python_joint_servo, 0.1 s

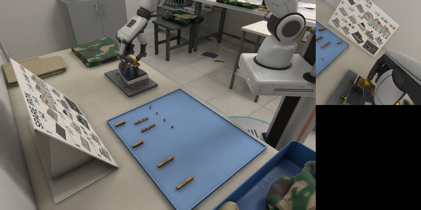R joints 0 28 93 30 42 -80, 720 103 132, 0 0 -100, 76 65 0, 9, tips 23 45 155, 25 86 157, 9 64 99, -14 59 88, -31 58 79. Torso joints 466. Base. Camera 537 955 551, 7 -79 -61, -100 -8 -2
arm.servo_j([0.000, 0.482, 1.627, 0.519, 0.742, -1.393])
arm.gripper.move(0.009)
arm.move_thumb(0.023, 0.045, 0.155)
arm.move_index(0.025, 0.086, 0.157)
arm.move_middle(0.009, 0.064, 0.099)
arm.move_ring(-0.014, 0.059, 0.088)
arm.move_little(-0.031, 0.058, 0.079)
torso.move(0.466)
base.move(0.000, 0.000, 0.000)

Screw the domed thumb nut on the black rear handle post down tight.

arm.servo_j([-0.002, 0.481, 1.630, 0.521, 0.739, -1.393])
arm.gripper.move(0.015)
arm.move_thumb(0.023, 0.040, 0.154)
arm.move_index(0.026, 0.090, 0.156)
arm.move_ring(-0.014, 0.059, 0.087)
